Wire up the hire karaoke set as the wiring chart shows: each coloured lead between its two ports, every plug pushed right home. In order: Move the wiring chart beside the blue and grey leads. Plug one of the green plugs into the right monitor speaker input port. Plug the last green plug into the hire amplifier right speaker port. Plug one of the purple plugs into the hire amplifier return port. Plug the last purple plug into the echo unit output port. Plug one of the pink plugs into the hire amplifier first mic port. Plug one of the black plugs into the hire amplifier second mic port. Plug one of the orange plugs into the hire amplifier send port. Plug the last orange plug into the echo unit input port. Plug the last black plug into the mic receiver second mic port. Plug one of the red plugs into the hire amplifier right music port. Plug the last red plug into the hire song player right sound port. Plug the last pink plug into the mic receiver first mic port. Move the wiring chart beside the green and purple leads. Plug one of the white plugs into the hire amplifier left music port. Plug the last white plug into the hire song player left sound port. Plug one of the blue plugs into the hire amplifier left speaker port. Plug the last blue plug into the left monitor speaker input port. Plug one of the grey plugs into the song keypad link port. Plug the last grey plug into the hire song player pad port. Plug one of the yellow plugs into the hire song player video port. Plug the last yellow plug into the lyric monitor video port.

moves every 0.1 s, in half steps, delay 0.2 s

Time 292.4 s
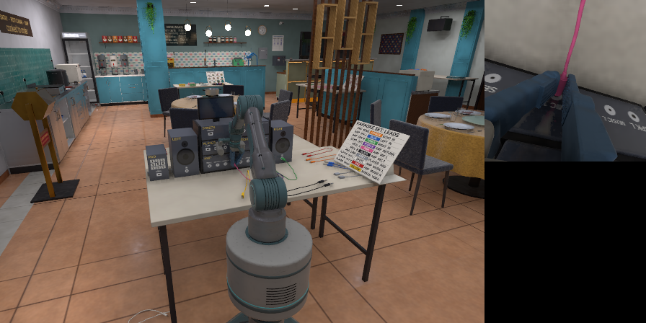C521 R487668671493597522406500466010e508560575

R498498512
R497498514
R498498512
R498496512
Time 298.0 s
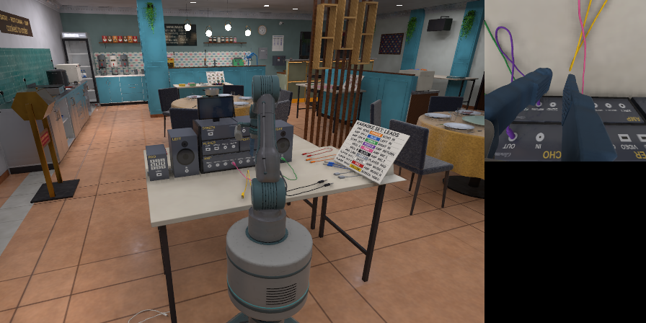C521 R517640639493598518400493495021e522537542

R547476460494516502500
R534480472496512500500
R524486480498508500500
R513492488498506500500
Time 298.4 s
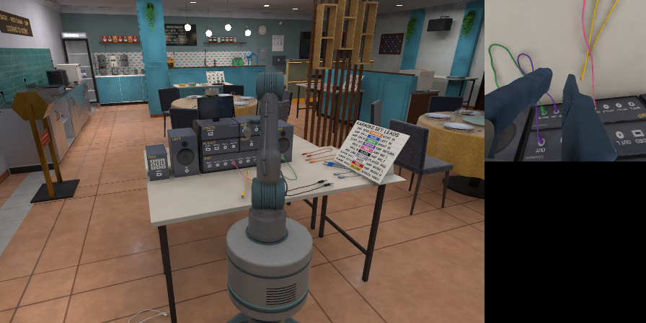C521 R528635630492599515401491508021e525534534

hold
R500498498
hold
hold
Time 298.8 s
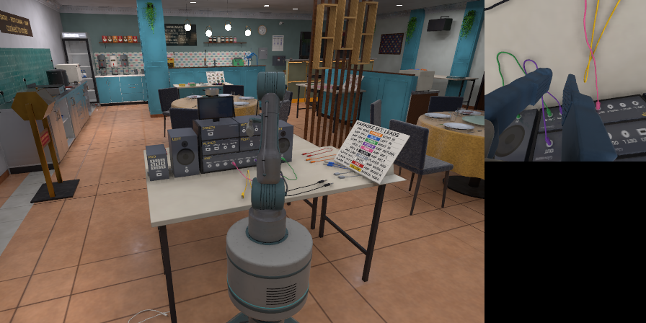C521 R530634629493599515401491512021e526533532

hold
hold
R497498496
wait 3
R518502497502506500496
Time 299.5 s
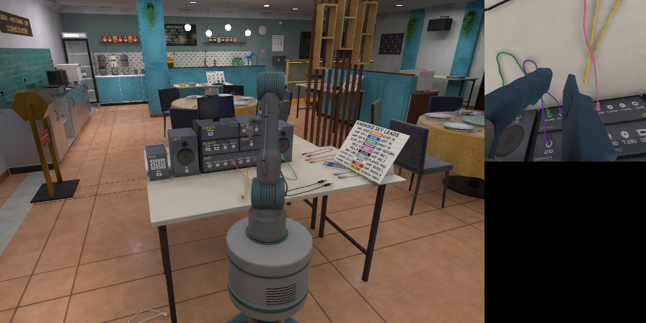C521 R530634628493599514401491512021e526533532

R538508495504514501500
R559516488505522505500
R573520486505528507500
R581522486508530506500
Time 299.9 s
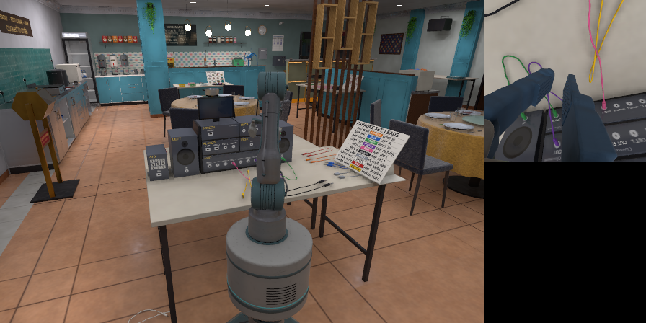C521 R535635628493598517402490518017e527533532

R584520486508532504500
R583520487506532504500
R584520490506530504500
R585520488506530503500
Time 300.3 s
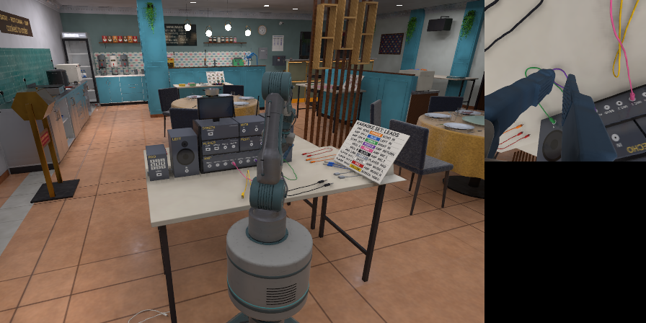C521 R552640625492597523409484539017e531533531

R583518486508532505500
R581518487508532504500
R582518490508530504500
R584520493508530503500
